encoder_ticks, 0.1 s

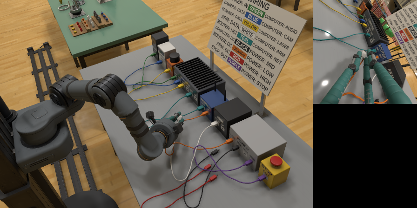R joints -18 80 61 95 -88 -88 140, 592 -117 82, 66 62 -41, 30 29 91, 21. Torso joints 714. Base. Camera 241 -908 963, 23 70 -67, 90 -42 -12
1845,2956,2737,3131,1046,1051,3639,21,714,0,0,2048

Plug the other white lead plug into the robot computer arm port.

1759,3043,2696,3235,1127,1125,3563,10,715,0,0,2048
